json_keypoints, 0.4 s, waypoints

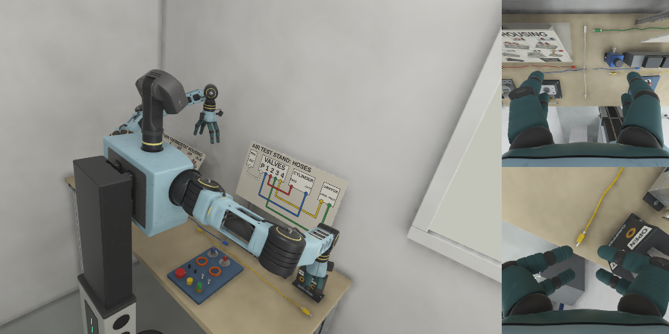R 375 -501 114, 0 1 -100, 86 51 0, 28, tips 19 -22 109, 19 22 109, -19 22 109, -19 -22 109. L 504 261 406, 0 0 -100, 0 -100 0, 112, tips 19 66 131, 19 -66 131, -19 -66 131, -19 66 131. Base. Camera -400 -767 856, 72 57 -39, 66 -73 15
{"right": {"points": [375.3, -502.0, 233.6, 354.1, -513.2, 113.7, 395.3, -489.0, 113.6], "thumb": [18.6, -22.0, 108.7], "index": [18.6, 22.0, 108.9], "middle": [-18.6, 22.0, 108.9], "ring": [-18.6, -22.0, 108.9]}, "left": {"points": [504.1, 261.5, 525.9, 503.9, 195.6, 406.0, 503.9, 327.3, 405.9], "thumb": [18.6, 66.1, 131.0], "index": [18.6, -66.1, 131.0], "middle": [-18.6, -66.1, 131.0], "ring": [-18.6, 66.2, 131.0]}, "base": [0.0, 0.0, 0.000]}

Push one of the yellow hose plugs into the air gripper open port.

{"right": {"points": [372.9, -526.1, 195.6, 350.3, -533.0, 75.6, 395.7, -518.5, 75.6], "thumb": [18.6, -22.0, 108.6], "index": [18.6, 22.0, 109.0], "middle": [-18.6, 22.0, 109.0], "ring": [-18.6, -22.0, 109.0]}, "left": {"points": [504.1, 261.7, 525.9, 504.0, 195.7, 406.0, 503.9, 327.4, 405.8]}, "base": [-0.2, 0.1, 0.000]}
